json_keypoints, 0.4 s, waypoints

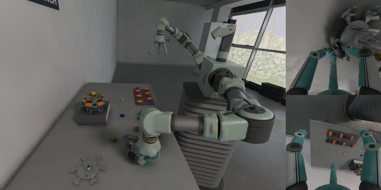R 450 -291 365, 0 -1 -100, 0 100 -1, 142, tips 0 -82 147, 71 41 147, -71 41 147. L 381 538 22, 6 -19 -98, 54 -82 19, 16, tips 0 33 146, 7 -4 146, -6 -4 143. Base. Camera 343 962 513, 15 -90 -41, -98 -20 7
{"right": {"points": [449.7, -289.6, 485.3, 450.1, -371.5, 366.0, 450.0, -209.5, 364.7], "thumb": [0.0, -81.8, 146.7], "index": [70.7, 40.8, 146.7], "middle": [-70.7, 40.8, 146.7]}, "left": {"points": [374.2, 560.8, 139.6, 390.9, 523.8, 25.3, 371.7, 553.0, 18.6], "thumb": [0.0, 32.8, 146.4], "index": [6.7, -3.6, 145.7], "middle": [-6.0, -3.7, 143.4]}, "base": [0.0, 0.0, 0.000]}

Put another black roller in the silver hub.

{"right": {"points": [449.8, -289.7, 485.3, 450.2, -371.5, 365.8, 450.1, -209.4, 364.8]}, "left": {"points": [374.0, 560.9, 139.5, 390.5, 524.3, 25.1, 371.7, 552.8, 18.5], "thumb": [0.0, 34.0, 146.4], "index": [7.7, -3.6, 145.8], "middle": [-7.0, -3.7, 143.4]}, "base": [0.1, 0.0, -0.001]}
